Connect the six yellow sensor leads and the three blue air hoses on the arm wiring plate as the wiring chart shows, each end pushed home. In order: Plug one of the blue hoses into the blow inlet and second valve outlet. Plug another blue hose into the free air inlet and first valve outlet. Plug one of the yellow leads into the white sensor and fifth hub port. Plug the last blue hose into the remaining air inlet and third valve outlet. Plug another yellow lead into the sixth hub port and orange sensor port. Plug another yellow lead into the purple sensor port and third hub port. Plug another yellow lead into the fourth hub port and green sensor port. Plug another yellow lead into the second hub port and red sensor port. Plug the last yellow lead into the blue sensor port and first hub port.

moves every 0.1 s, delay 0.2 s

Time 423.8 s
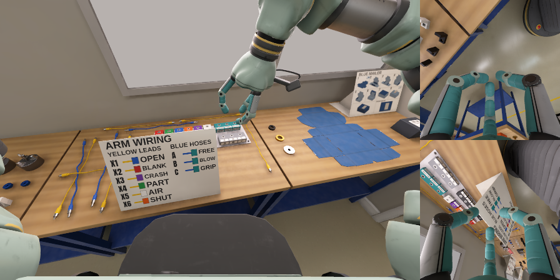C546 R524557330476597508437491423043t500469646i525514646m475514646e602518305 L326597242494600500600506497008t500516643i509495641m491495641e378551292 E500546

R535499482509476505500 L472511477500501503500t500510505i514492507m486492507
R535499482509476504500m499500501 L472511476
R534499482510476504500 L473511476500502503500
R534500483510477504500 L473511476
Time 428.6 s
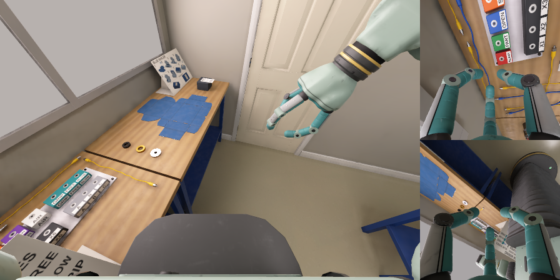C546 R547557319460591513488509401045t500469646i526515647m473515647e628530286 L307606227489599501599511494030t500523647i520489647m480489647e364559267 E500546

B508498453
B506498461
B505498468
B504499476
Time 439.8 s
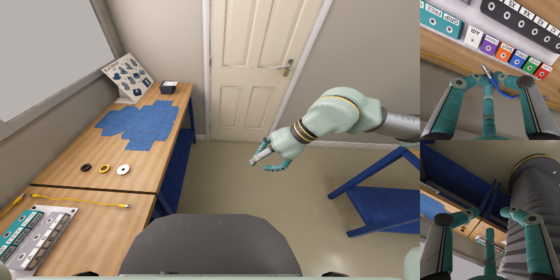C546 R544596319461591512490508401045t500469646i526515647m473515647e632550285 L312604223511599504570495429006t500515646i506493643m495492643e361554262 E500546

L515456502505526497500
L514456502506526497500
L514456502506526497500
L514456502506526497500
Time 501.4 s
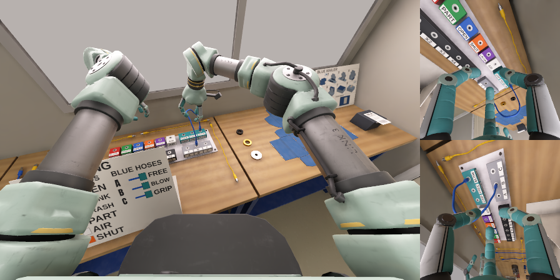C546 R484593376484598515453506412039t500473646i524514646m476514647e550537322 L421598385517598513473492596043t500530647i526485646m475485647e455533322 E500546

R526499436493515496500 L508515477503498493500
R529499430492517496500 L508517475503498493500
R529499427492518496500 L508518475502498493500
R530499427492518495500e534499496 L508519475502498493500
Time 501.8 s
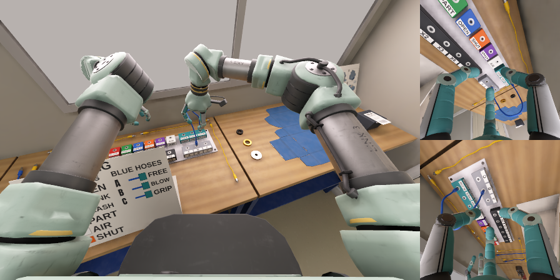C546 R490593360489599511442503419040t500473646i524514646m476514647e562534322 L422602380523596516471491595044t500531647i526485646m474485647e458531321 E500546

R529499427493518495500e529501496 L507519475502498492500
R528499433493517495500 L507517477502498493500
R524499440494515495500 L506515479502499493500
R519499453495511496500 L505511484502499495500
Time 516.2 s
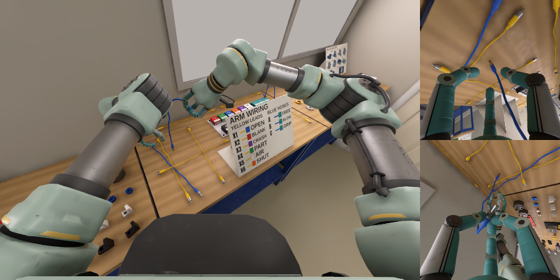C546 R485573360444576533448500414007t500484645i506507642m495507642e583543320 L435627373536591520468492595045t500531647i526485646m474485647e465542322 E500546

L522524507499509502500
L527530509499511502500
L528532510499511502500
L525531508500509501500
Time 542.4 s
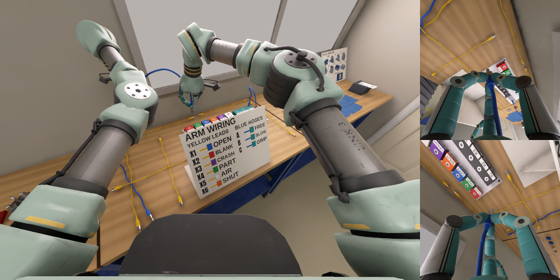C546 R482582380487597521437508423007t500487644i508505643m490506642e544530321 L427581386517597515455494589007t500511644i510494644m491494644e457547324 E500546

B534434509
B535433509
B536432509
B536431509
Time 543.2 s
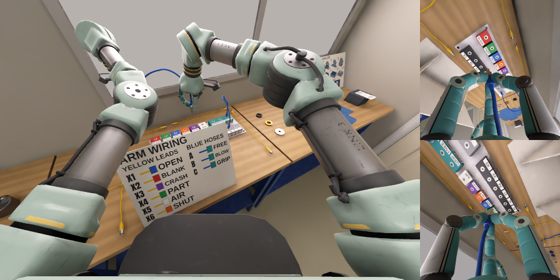C546 R482582380487597521437508423007t500487644i508505643m490506642e544530320 L427581386517598515455494589007t500511644i510494644m491494644e457547324 E500546

B535432509
B535433509
Rt500526481m525481479 B534435509
B533436508
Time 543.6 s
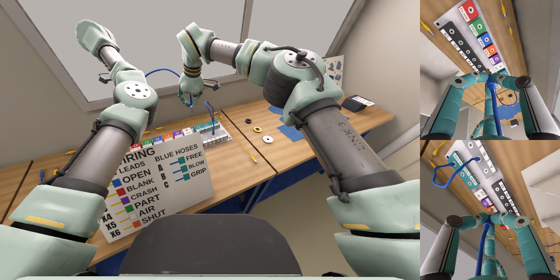C546 R482581380486597521437508423007t500487644i508505643m490506642e543530321 L427581386517598515455494589007t500511644i510494644m491494644e457547324 E500546

B532438508
B531441508
B529444508
B527446507
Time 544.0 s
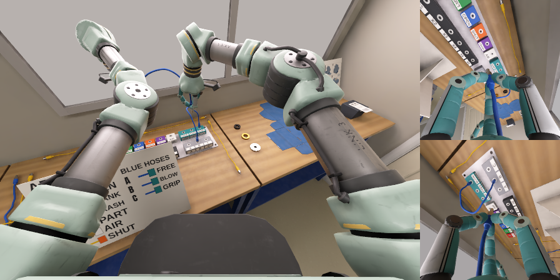C546 R482582379486597521437508423007t500487643i508505643m490506643e540530319 L427581386517598515455494589007t500511644i510494644m491494644e454547322 E500546

B526449507
B525452506
B523456506
B520460505
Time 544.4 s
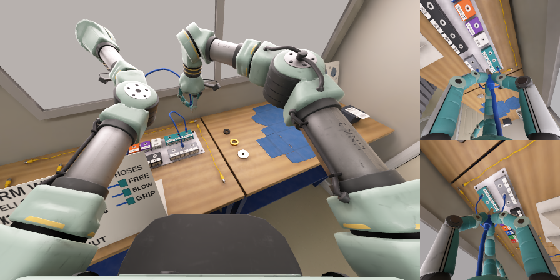C546 R482581379486597521437508423007t500487643i508505643m490506643e543530320 L427581386517598515455494589007t500511644i510494644m491494644e456547324 E500546

B518464505
B517468504
B515472504
B512477503
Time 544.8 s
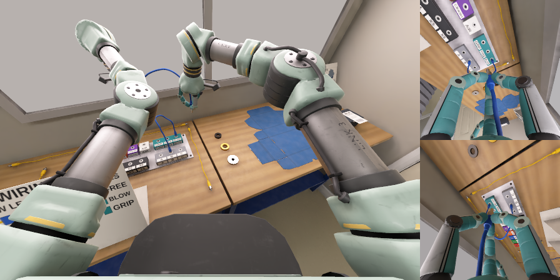C546 R482582379486597521437508423007t500487643i508505643m490506643e543530320 L427581386516598515455494589007t500511644i510494644m491494644e456547323 E500546

B509481503
B507486502
B505490501
hold
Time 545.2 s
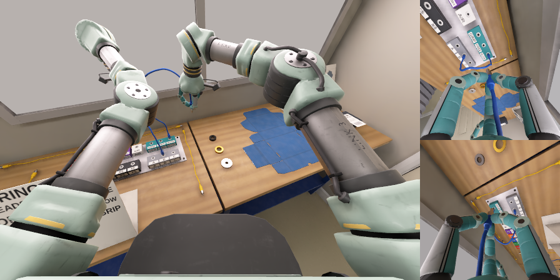C546 R482582379486597521437508423007t500487643i508505643m490506643e543530320 L427581386516598514455494589007t500511644i510494644m491494644e456547323 E500546

hold
hold
hold
hold
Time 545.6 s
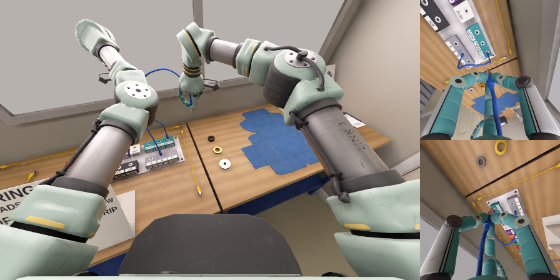C546 R482581379486597521437508423007t500487643i508505643m490506643e544530320 L427581386517598515455494589007t500511644i510494644m491494644e457547324 E500546

hold
hold
L502499497
R502501498 L501503497
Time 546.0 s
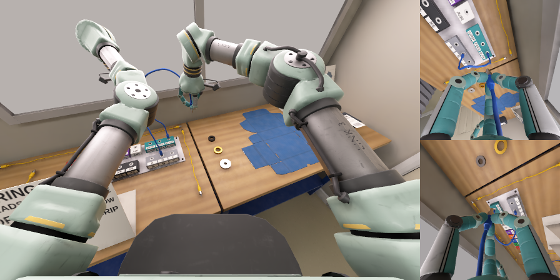C546 R482582380487597521437508423007t500487643i508505643m490506643e544530320 L427581386517598515455494589007t500511644i510494644m491494644e457547324 E500546

R502504498 L501509497
R503510498i474483477m525480478 L502520498
R503516498 L504531498
R504522499 L505542499
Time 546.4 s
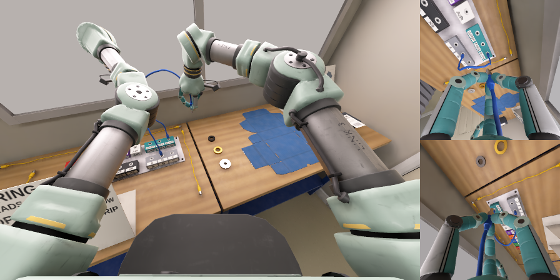C546 R482583380487597521437508423007t500487643i508505643m490506643e544531321 L427584386517597515455494589007t500511644i510494644m491494644e457549324 E500546

R505526499 L505550499
R505529499 L505554499
R505530499500501500500 L505557499500501500500
R505530498 L505557499
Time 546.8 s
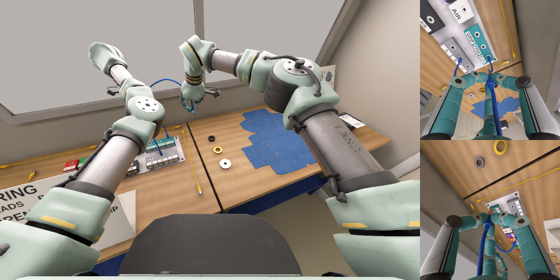C546 R483592380487597521437508423007t500487643i508505643m490506643e546535322 L428601387517598514455495589007t500511644i510494644m491494644e459560323 E500546

R505531498 L505557499t500474482i469519471m531519472
R505532499 L504555499
R504533499 L504552498
R503531499t500525484i472483474m529483475 L503545498
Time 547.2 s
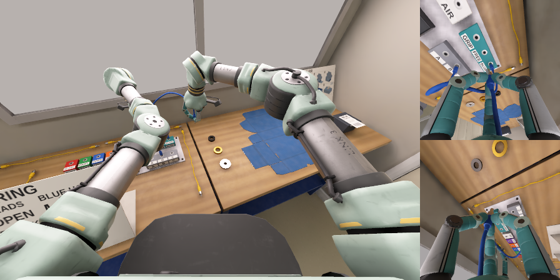C546 R484601380487597521437508423007t500487643i508505643m490506643e548541323 L429617387517598514456495590007t500511644i510494644m491493644e459572322 E500546

R502529498 L502537498
R502523498 L501527498
R502516498 L501518498
R501509498 L501510498
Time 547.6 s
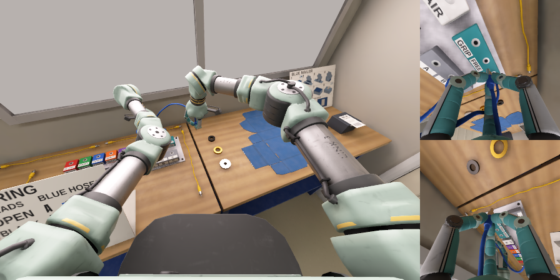C546 R485610380487597521437508423007t500487644i508505643m491507643e548547324 L430630387517598514456495590007t500511644i510494644m491493644e458579320 E500546

R501504498 L501504497501500501500
L501500498
hold
hold
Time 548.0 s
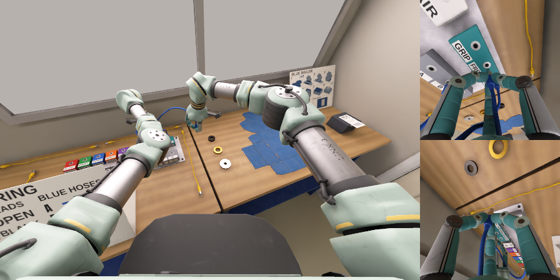C546 R485613380487597521437508423007t500487644i509505643m491507643e549549324 L430633387517598514456494590007t500511644i510494644m491493644e458581319 E500546

hold
hold
hold
R501497498
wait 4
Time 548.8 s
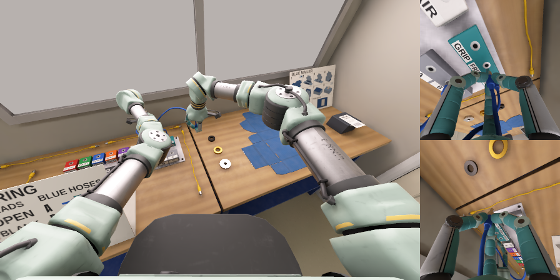C546 R485613380487597521437508423007t500487644i509505643m491507643e549549324 L430633387517598515456494590007t500511644i510494644m491493644e459581319 E500546

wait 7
L501500497499500501500
L501502498
L500505498498500502500
L500506498
L500507498499500502500
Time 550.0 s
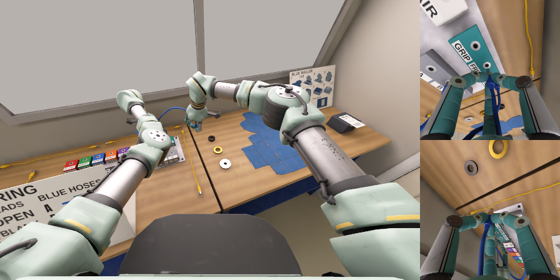C546 R485613380487597521437508423007t500487644i509505643m491507643e549549324 L430634387516598514456495590007t500511644i511494644m491493644e458581319 E500546

L500507498
L501506498
L501505497
L501503497
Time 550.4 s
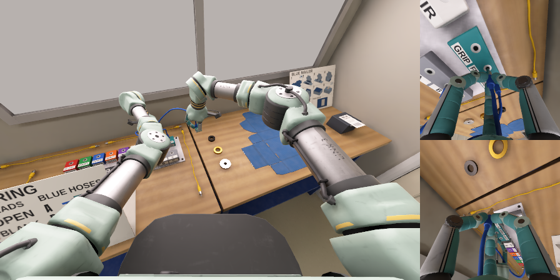C546 R485613380487597521437508423007t500487644i509505643m491507643e549549324 L429636387514598512456495590007t500511644i511494644m491493644e457582319 E500546

hold
hold
hold
R501499499 L501502498
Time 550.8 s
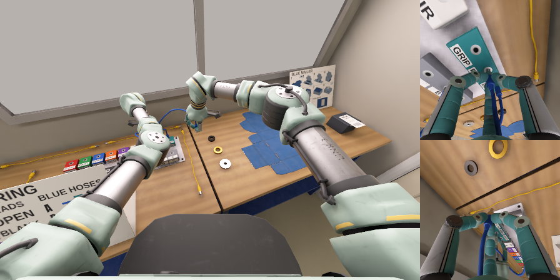C546 R485613380487597521437508423007t500487644i509505643m491507643e548549324 L429637388514598513456495590007t500511644i511494644m491493644e457582319 E500546

L501504498
L501508498
L501512497
L501514497
L501513498
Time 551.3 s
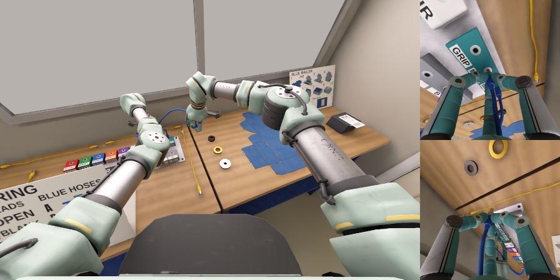C546 R485613380487597521437508423007t500487644i509505643m491507643e548549324 L429638388514598513456495590007t500511644i510494644m491493644e457583319 E500546

L502512497
hold
L501507497
L501500498
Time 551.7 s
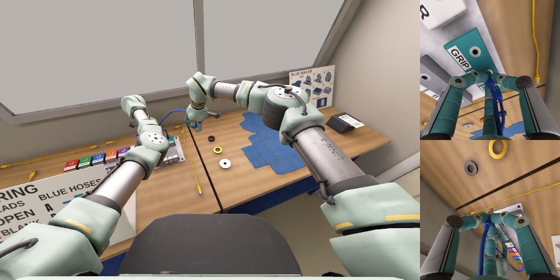C546 R485613381487597521437508423007t500487644i509505643m491507643e548549325 L429640388514598513456494590007t500511644i510494644m491493643e456584319 E500546

L501498497
L501496498
hold
L501496498
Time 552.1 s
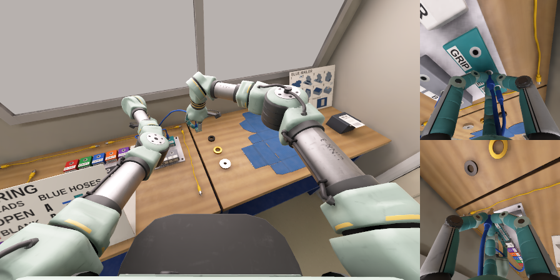C546 R485613381487597521437508423007t500487644i509505643m491507643e548549324 L429641388514598513456495590007t500511644i510494644m491493644e457584319 E500546

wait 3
Li469518473m530519473
Lt500483489i477513483m522514483
L501496497t500501498i496502496m503503497
Lt500514502i511494502m488494502
Lt500516502i513492502m485493502
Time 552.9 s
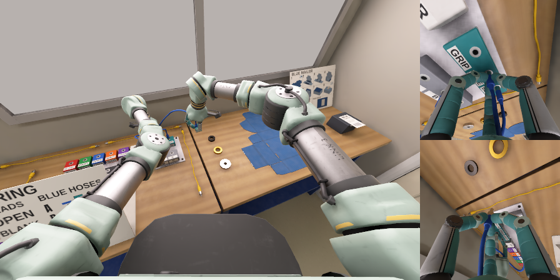C546 R485613380487597521437508423007t500487644i509505643m491507643e548549324 L430640387514598512456495590008t500512644i511494644m491493644e457584318 E500546

Lt500514503i514491503m484492503
Lt500505501i507496501m488494502
Li502499500m492496501
Lt500499500i499501500
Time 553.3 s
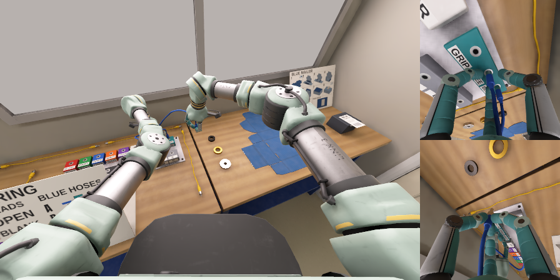C546 R485613380487597521437508423007t500487644i509505643m491507643e548549324 L430640387514598513456495590039t500528647i523486646m476486646e457584318 E500546

Lm498499501
Lm501500501
Lm502501500
Lm503501500
Lm503501500
L501496498m503501500
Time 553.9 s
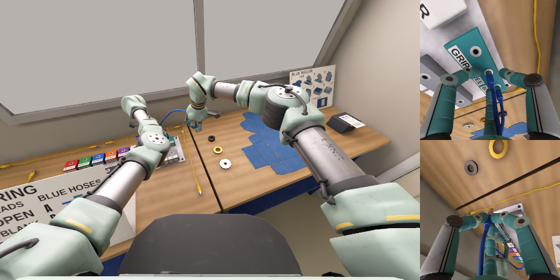C546 R485613380487597521437508423007t500487644i509505643m491507643e548549324 L430640387514598512456495590041t500527647i523487646m473485647e457584318 E500546

L501492498m503501499
L501486498m503501499
L501475498
L501464498
L501450498
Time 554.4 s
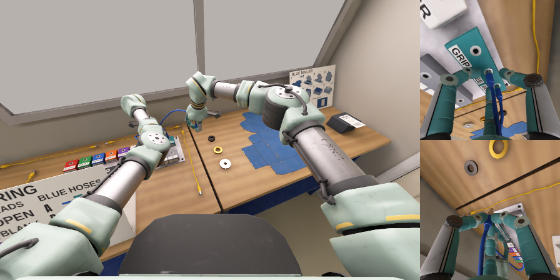C546 R485613380487597521437508423007t500487644i509505643m491507643e548549324 L429638387514598512456495590038t500527647i523487646m477487647e458582319 E500546

L501437497
R501496495 L502427495m496499501
R499495495 L503425493
R495494494 L503426491m497499500
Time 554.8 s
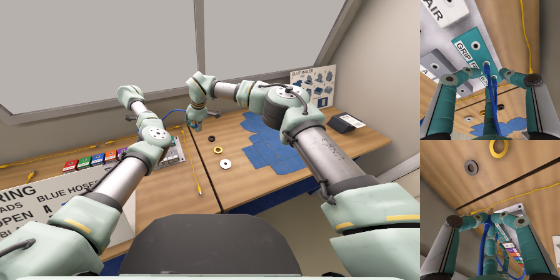C546 R485613380487597521437508423007t500487644i509505643m491507643e549549323 L430624387513598513456495590036t500527647i523487646m479488646e460575320 E500546

R491492494 L504426490m498499500
R488489492 L505425486500500498500m499499500
R486487490 L506424483m501500500
R484485488 L507422480501500498500m501500500
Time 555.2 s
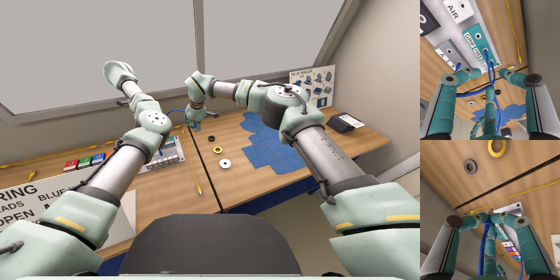C546 R483611379487597521437508423007t500487644i509505643m491507643e547548323 L430599385514598513456495590039t500527647i523487646m476486647e463561323 E500546

R483484487 L507422479
R484485487500499500500 L507426480501500499500e506438493
R486486489 L506433481e503441491
R488489491 L505447485e501450490
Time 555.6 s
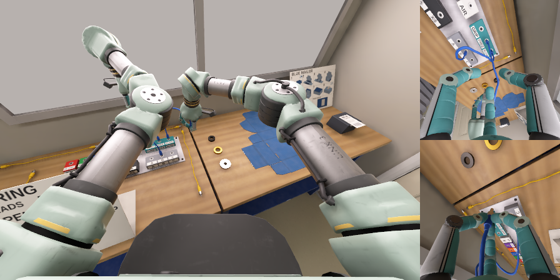C546 R477607376487597521437508423007t500487644i509505643m491507643e543545323 L432576380516598514456494589038t500527647i523487646m476486647e467542322 E500546

R492492494 L504461489
R496494496 L503477493500500500500
L502488496
hold
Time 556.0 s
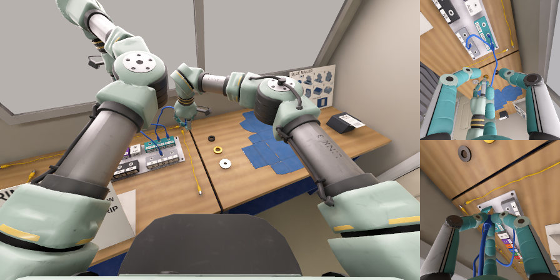C546 R474604374487597521437508423007t500487644i509505643m491507643e541543323 L433561376516598515456494589038t500527647i523487646m477486647e469528319 E500546

L501497498
hold
hold
R501499498
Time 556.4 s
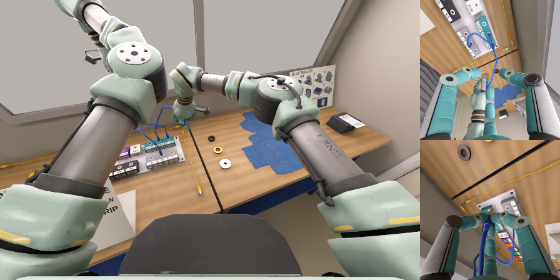C546 R474604374487597521437508423007t500487644i509505643m491507643e541543322 L433561376517598515455494589038t500527647i523487646m477486647e469527318 E500546

B497507502
R501499498 B492519506
B487534510
B483545513
B480552515
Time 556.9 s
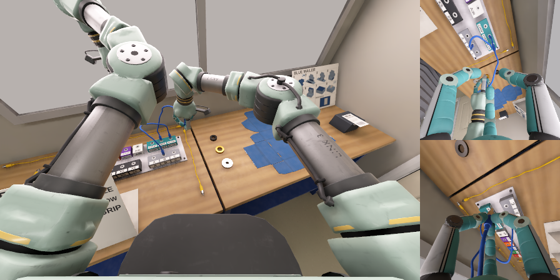C546 R472604373486597521437507423007t500487644i509505643m491507643e537543321 L432560376515598514456494589038t500527647i523487646m476486647e465527317 E500546

B478553515
B480549514
B484539512
B490526508
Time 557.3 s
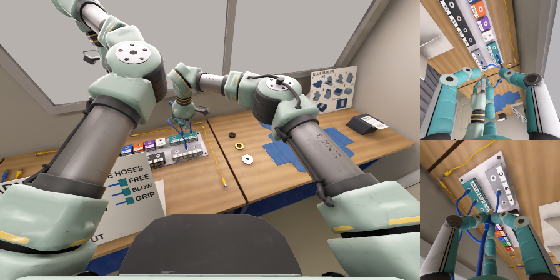C546 R475604374487597521437509423007t500487644i509505643m491507643e547543324 L434561376517597515455494589038t500527647i523487646m477486647e474527320 E500546

hold
hold
hold
hold
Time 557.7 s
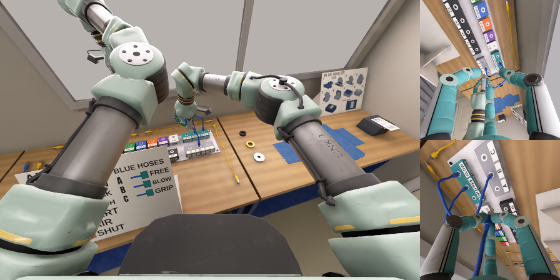C546 R475604374487597521437508423007t500487644i509505643m491507643e544543323 L435561377517598515456494589038t500527647i523487646m477486647e471527319 E500546

hold
hold
hold
hold
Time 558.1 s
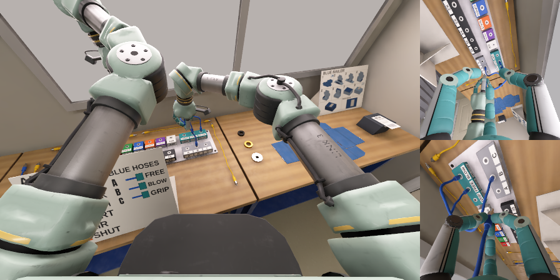C546 R474604373487597521437508423007t500487644i509505643m491507643e541543322 L433561376516598515455494589038t500527647i523487646m477486647e469527318 E500546

hold
hold
hold
hold
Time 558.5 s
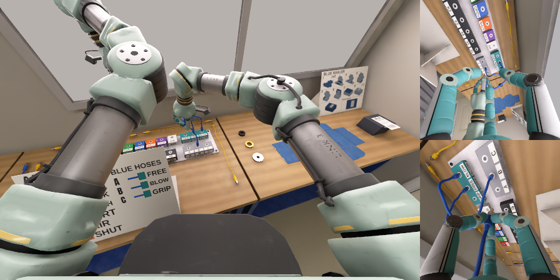C546 R474604374487597521437508423007t500487644i509505643m491507643e541543322 L433561376516598514456494589038t500527647i523487646m477486647e468527318 E500546

hold
R500499498 L500499497
R501504498e497508500 L501504498e496509502
R502513499e497517500 L502513499e496517502
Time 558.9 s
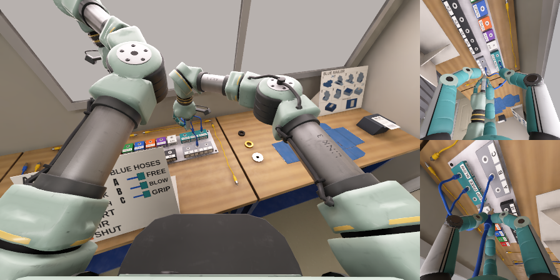C546 R474604374487597521437508423007t500487644i509505643m491507643e541543322 L433561376517598515455494589038t500527647i523487646m477486647e469527318 E500546

R502523499e497526500 L502522499e496526502
R502528499e497531500 L501528499e496532502
R501527499e497531500 L501527498e495532502
R501520498e497525499 L500520498e495526501
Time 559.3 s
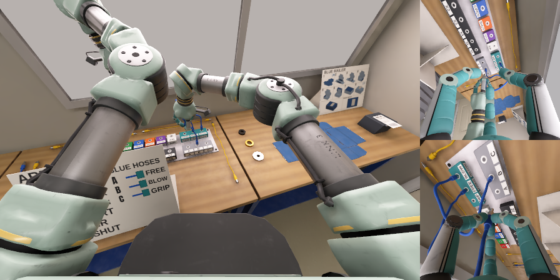C546 R474605374487597521437508423007t500487644i509505643m491507643e541543323 L433562376517598515456494589038t500527647i523487646m477486647e469527318 E500546

hold
hold
hold
hold
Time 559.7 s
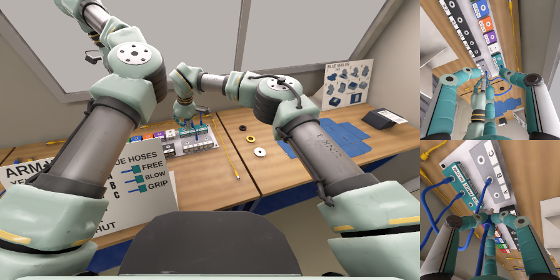C546 R474604374487597521437508423007t500487644i509505643m491507643e541543322 L433560376516598515455494589038t500527647i523487646m477486647e469527318 E500546

L501500498
hold
hold
R500505498
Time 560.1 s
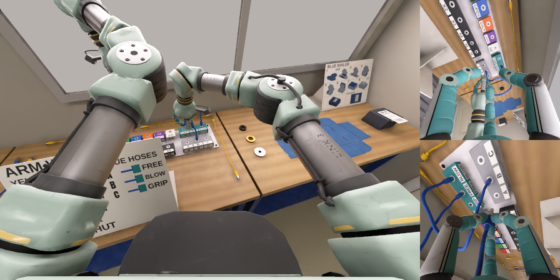C546 R474604374487597521437508423007t500487644i509505643m491507643e541543322 L433561376517598515455494589038t500527647i523487646m477486647e469527318 E500546

R499512498
R497523498
R497532499
R497537499
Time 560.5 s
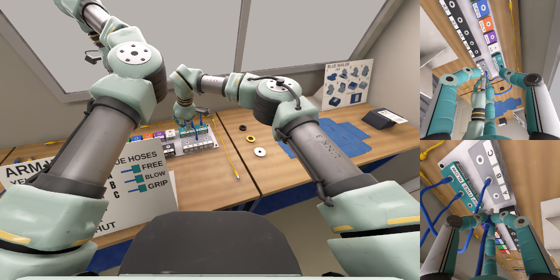C546 R473608374487597521437508423007t500487644i509505643m491507643e540545323 L433561376517598515456494589038t500527647i523487646m477486647e469527318 E500546

R498537499
R499530499
R500522499
R501513499
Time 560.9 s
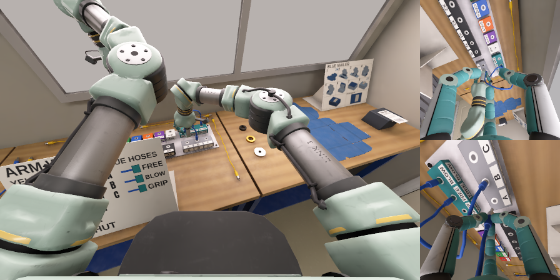C546 R472618374487597521437508423007t500487644i509505643m491507643e539552323 L433561376517598515456494589038t500527647i523487646m477486647e469527318 E500546

hold
hold
hold
hold
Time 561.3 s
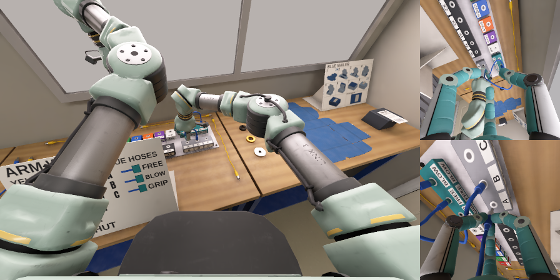C546 R472621374487597521438509422007t500487644i509505643m491507643e538554323 L433561376517598515456494589038t500527647i523487646m477486647e469527318 E500546

hold
R503502498499500500500
R503504497
R503507497
R503508497499501500500
R503510498
